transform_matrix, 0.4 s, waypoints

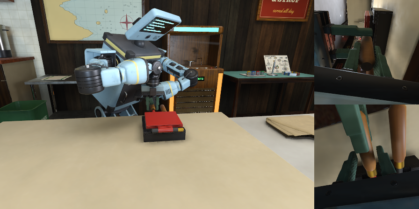R 375 -194 63, 0 -1 -100, 75 67 -1, 38. L 356 -170 62, 67 -74 0, 13 12 -98, 24. Base. Camera 901 -883 373, -55 77 -32, 81 59 0
right matrix: -0.666 0.746 -0.003 0.375 0.746 0.666 -0.008 -0.194 -0.004 -0.007 -1.000 0.063; gripper: 0.038
left matrix: -0.731 0.130 0.670 0.356 -0.659 0.121 -0.742 -0.170 -0.177 -0.984 -0.003 0.062; gripper: 0.024
base: 0.000 0.000 0.000

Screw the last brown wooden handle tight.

right matrix: -0.666 0.746 -0.003 0.375 0.746 0.666 -0.008 -0.194 -0.004 -0.007 -1.000 0.064
left matrix: -0.730 0.134 0.670 0.356 -0.658 0.122 -0.743 -0.170 -0.182 -0.983 -0.001 0.061; gripper: 0.038
